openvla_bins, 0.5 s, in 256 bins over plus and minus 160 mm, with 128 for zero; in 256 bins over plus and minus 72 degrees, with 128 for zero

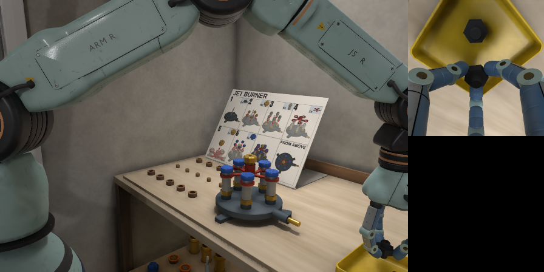R 319 197 548, -1 97 22, -79 -15 60, 22, tips 0 -19 146, 17 10 146, -17 10 146. Camera 379, 0 -97 -23

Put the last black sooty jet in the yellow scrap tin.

127 150 133 128 128 128 14 128 128 128 128 128 128 128 128 128
